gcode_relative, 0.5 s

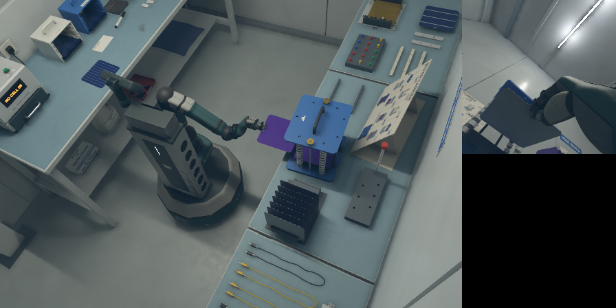R 80 -491 90, 1 -100 7, 0 7 100, 0, tips 15 41 124, 25 50 125, 6 51 125. Base. Camera -812 -1013 1564, 41 34 -85, 43 -89 -16

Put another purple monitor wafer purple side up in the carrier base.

G91 G1 X-1.3 Y-25.7 Z-3.7 A-0.3 B0.0 C-0.6 S0.1
M100 (base) -0.3 0.0 0.0
